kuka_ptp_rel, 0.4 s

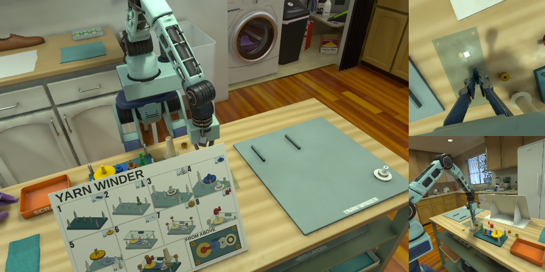R joints -1 44 11 96 -12 42 23, 551 83 31, 0 0 -100, -9 -100 0, 11. Torso joints 380. Base. Camera 1272 -154 740, -75 25 -61, 36 93 -6

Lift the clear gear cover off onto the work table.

PTP_REL {A1 -0.14, A2 0.16, A3 -0.06, A4 -0.13, A5 -0.07, A6 -0.01, A7 0.09}
GRIP(25.3)
